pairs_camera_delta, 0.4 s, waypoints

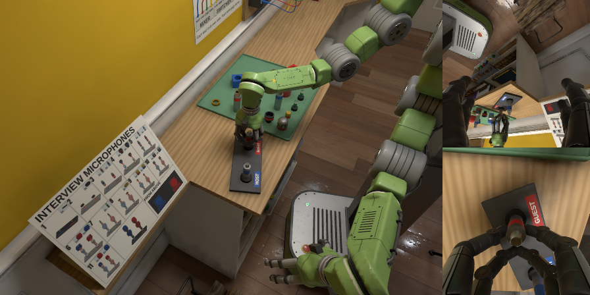R 97 -29 1173, 0 65 76, 91 31 -27, 19, tips 18 -17 146, 18 18 146, -18 6 146, -18 -4 146. L 190 275 773, -18 21 96, -94 26 -23, 126, tips 18 74 147, 18 -74 147, -18 -74 147, -18 74 147. Base. Camera 946, 0 -65 -76

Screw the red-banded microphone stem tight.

R: position x=-6 y=-1 z=+3 rotation rx=-0.4 ry=+12.0 rz=+13.8 grip=-15 thumb thumb_x=+0 thumb_y=+17 thumb_z=-7 index index_x=+0 index_y=-25 index_z=-12 middle middle_x=+0 middle_y=-24 middle_z=-14 ring ring_x=+0 ring_y=+25 ring_z=-15 | L: position x=+0 y=+0 z=+0 | base forward=+0 left=+0 turn_left=+0.0
